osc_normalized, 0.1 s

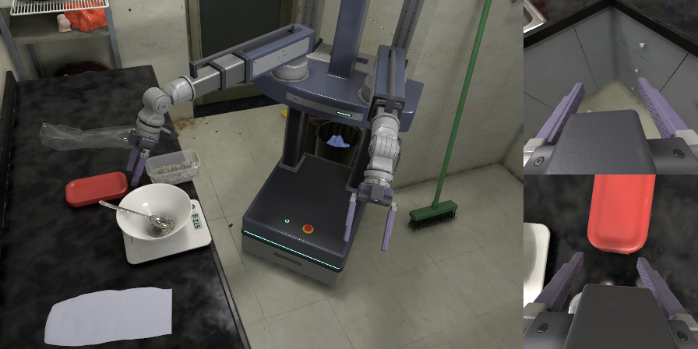R 679 -412 46, 46 -18 -87, -65 -73 -19, 80. L 666 279 117, 81 14 -57, 17 -99 0, 80. Camera 1329 259 901, -67 -27 -69, -41 91 5

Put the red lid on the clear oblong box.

[0.002, 0.000, -0.017, 0.015, 0.034, 0.000, -1.00, 0.000, 0.000, 0.000, 0.000, 0.000, 0.000, -1.00]
